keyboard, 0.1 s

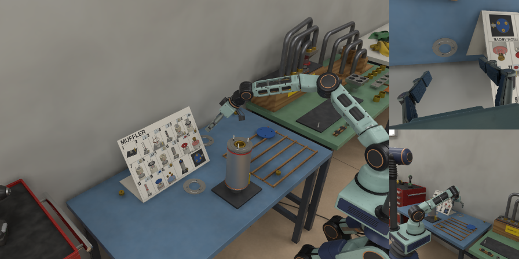R 93 990 1499, -51 82 27, -47 0 -88, 120. Base. Camera 1144, 0 57 82, 100 0 0

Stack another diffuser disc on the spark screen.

> a8 f16 w12 e2
